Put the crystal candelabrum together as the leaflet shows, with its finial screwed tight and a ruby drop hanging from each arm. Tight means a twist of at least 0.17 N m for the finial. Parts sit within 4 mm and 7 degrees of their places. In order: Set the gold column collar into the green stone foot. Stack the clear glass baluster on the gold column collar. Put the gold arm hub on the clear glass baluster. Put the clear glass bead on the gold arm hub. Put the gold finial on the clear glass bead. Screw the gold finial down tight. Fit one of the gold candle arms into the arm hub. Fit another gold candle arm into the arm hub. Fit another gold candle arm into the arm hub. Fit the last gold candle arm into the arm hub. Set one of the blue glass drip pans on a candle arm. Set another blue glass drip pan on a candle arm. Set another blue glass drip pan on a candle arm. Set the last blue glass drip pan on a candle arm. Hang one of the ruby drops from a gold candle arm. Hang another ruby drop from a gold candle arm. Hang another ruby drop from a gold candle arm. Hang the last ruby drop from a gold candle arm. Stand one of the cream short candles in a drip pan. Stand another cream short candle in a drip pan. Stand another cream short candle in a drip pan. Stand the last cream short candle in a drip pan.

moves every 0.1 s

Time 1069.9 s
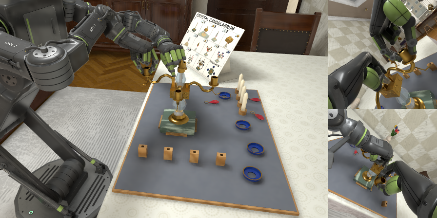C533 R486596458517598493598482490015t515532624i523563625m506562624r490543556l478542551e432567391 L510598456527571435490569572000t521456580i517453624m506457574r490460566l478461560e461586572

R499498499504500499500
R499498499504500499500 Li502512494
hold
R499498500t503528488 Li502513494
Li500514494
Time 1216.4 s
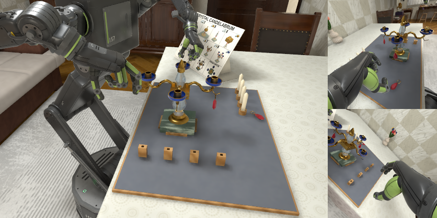C533 R473579387517599502597483516070t515504624i524589625m506589625r490540566l479539560e370555396 L526612521463586464443510582026t516482607i516424608m506457574r490460566l479461560e507551626

hold
L501508500
hold
hold
hold
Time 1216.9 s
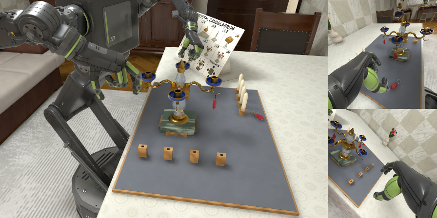C533 R473579387517599502597483516070t515504624i524589625m506589625r490540566l479539560e370555396 L527612521463586464444510582026t516482607i516424608m506457574r490460566l479461560e507551626

hold
L501508499
hold
hold
hold
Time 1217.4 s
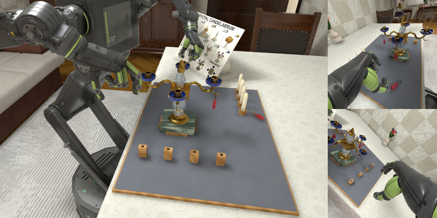C533 R473579387517599502597483516070t515504624i524589625m506589625r490540566l479539560e370555396 L527612521463586464444510582026t516482607i516424608m506457574r490460566l479461560e507552625

hold
B498498502
B494493509
B487486519
B480479529
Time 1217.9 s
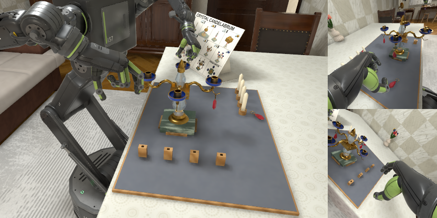C533 R474580388516599503597483520070t515504624i524589625m506589625r490540566l479539560e370555393 L522614523464585463440509580026t516482607i516424608m506457574r490460566l479461560e501552626

L495505499501500499500 B473472537
L496499499 B468465546
B463460553
B460455559
B457452562
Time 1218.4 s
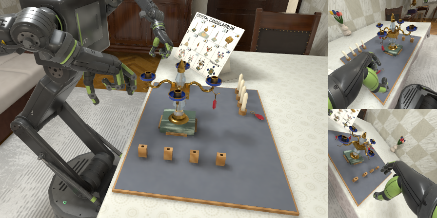C533 R469580387516599506591483538070t515504624i524589625m506589625r490540566l479539560e367555375 L491614529472586457426509567026t516482607i516424608m506457574r490460566l479461560e455552627

B456450565
B455449567
B455448567
B456450565
B458453561
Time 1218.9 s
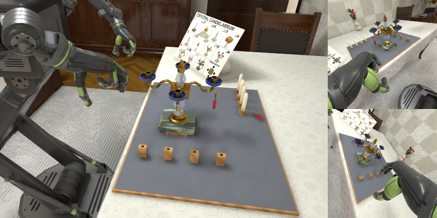C533 R465579384514598510579483559070t515504624i524589625m506589625r490540566l479539560e370555347 L451612528484586452412510547026t516482607i516424608m506457574r490460566l479461560e392552613

B462457556
B466462550
B471468543
B476474534
B482481525
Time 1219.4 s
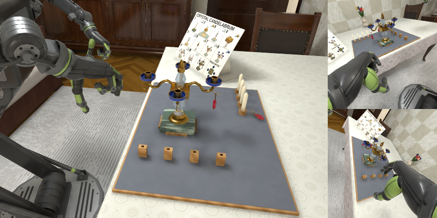C533 R463581382512599512568483571070t515504624i524589625m506589625r490540566l479539560e375555329 L426614521492586450406509532026t516482607i516424608m506457574r490460566l479461560e351552595

B489489515
hold
hold
hold
hold
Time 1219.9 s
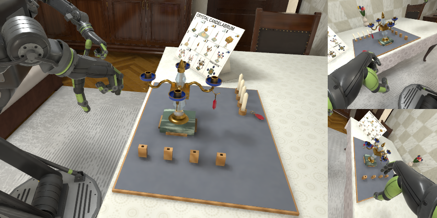C533 R464581383511599512567483572070t515504624i524589625m506589625r490540566l479539560e376555326 L424614521492586449405509530026t516482607i516424608m506457574r490460566l479461560e345552592

hold
hold
hold
hold
R501501501 L501502501
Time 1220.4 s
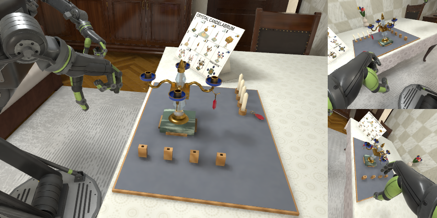C533 R463579382512599512567483572070t515504624i524589625m506589625r490540566l479539560e376555326 L424612520492586450405509530026t516482607i516424608m506457574r490460566l479461560e345552591

L505502500501501500500
R500505500 L510507499502501499500t500499500i500501500
L519511499504502499500
L528512499505503498500
L536514499507504498500
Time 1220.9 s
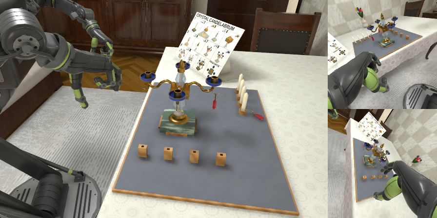C533 R463577382512599512567483572070t515504624i524589625m506589625r490540566l479539560e377555326 L434612520492589456407509535025t516481607i516425608m506457574r490460566l479461560e352560593

L540515500508504498500i500501500
L542513500508504497500
L542512500508504497500
L542512500509504497500t500498499i500503499m500500499r500500499l500500499
L542514500509504497500t500501500i500501500m500499500r501500500l500499500
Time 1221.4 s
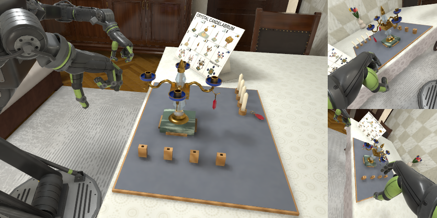C533 R463577382512599512567483572070t515504624i524589625m506589625r490540566l479539560e377555326 L457616520493595470410507543023t516480606i517427607m506457574r490460565l479461559e374579590

L541515500508505496500t500498499i500503499m500500499r500500499l500500499
L541515500508505496500t500501500i500501500m500500501r500500501l500500501e538511484
L541515499509504497500t500498500i500502500m500500499r500500499l500500499
L541515499509504497500t500501500i500499500m500500501r500500501l500500501
L540515499508504497500t501499500i500499500
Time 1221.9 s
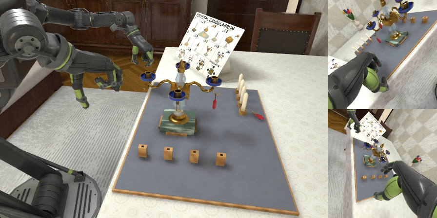C533 R464578382512599512567483572070t515504624i524589625m506589625r490540566l479539560e377555326 L480621520496599486415504552022t516479606i517428607m506457574r490460566l479461560e395586580

L540515500507504497500
L539518499507503497500t500499500
L536521497506503497500
L535518497505502497500
L534521498503501498500
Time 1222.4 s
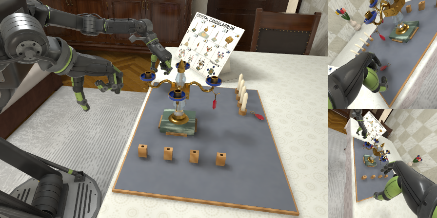C533 R464579382512599512567483572070t515504624i524589625m506589625r490540566l479539560e376554326 L501630519499600497418501557021t517478606i517428607m506457575r490460566l479461560e411589567

L533525498502501498500
L531527498
L526526498
L521522499
L515516499
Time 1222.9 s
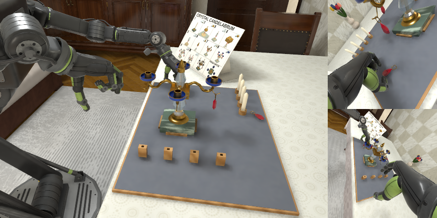C533 R464579382512599512567483572070t515504624i524589625m506589625r490540566l479539560e376554326 L515642518500600498419501558021t517478606i517428607m506457575r490460566l479461560e422592552

L510511499
L505506500
hold
hold
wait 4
L499499501
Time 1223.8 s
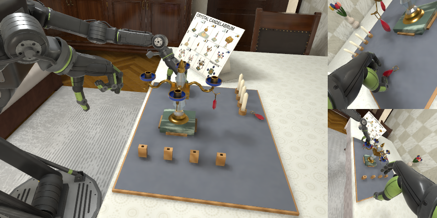C533 R464579382512599512567483572070t515504624i524589625m506589625r490540566l479539560e376554326 L517644518500600498419502558021t517478606i517428607m506457575r490460566l479461560e424592548

L498497501
L498496501
L499497501
hold
L499500500
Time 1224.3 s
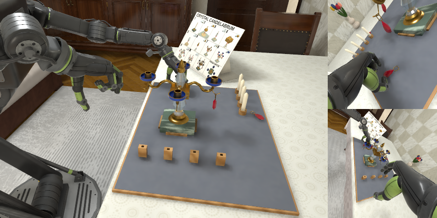C533 R464579382512599512567483572070t515504624i524589625m506589625r490540566l479539560e376554326 L517643518500600498418502558021t517478606i517428607m506457575r490460566l479461560e424592549

hold
hold
L500502501
L500503501
L501506501
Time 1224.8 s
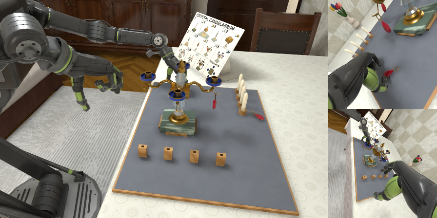C533 R464579382512599512567483572070t515504624i524589625m506589625r490540566l479539560e376554326 L517643518500600498418502558021t517478606i517428607m506457575r490460566l479461560e424592549

L501509501499500499500
L500512501
L500514501499500499500
L500513501499500498500
L500513500
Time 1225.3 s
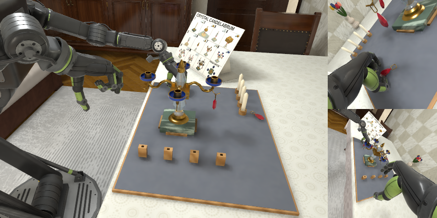C533 R464579382512599512567483572070t515504624i524589625m506589625r490540566l479539560e376554326 L518650518502600496419504558021t517478606i517428607m506457575r490460566l479461560e424595547

L500511500
L500508500
L500506501500500499500
L500506502
L500505502
